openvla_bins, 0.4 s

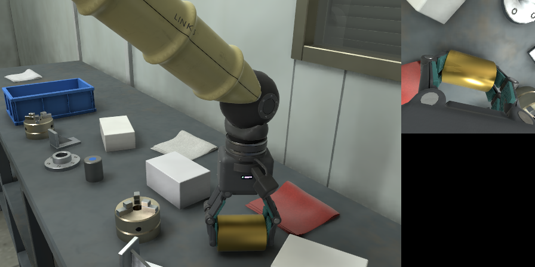R 66 165 629, -2 93 36, -100 0 -4, 80. Camera 1219, 1 -93 -37

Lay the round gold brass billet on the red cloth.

129 120 125 128 127 129 159
